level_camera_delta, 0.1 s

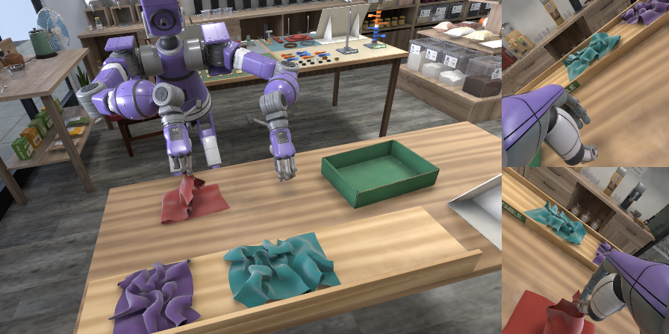R -220 506 733, 0 100 0, 22 0 -98, 0, tips 15 41 123, 16 55 124, 7 45 63, -10 44 55. L 52 578 797, 0 100 -1, -22 1 97, 35, tips 15 -22 124, 21 -72 125, 4 -73 125, -12 -73 122. Base. Camera 658, -4 57 82, 100 7 0

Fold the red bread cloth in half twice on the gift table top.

Rt502512496i503486494m500500500r500499500 L500500500500500500501t500500500i500501500m500500500r500500500 B499499500
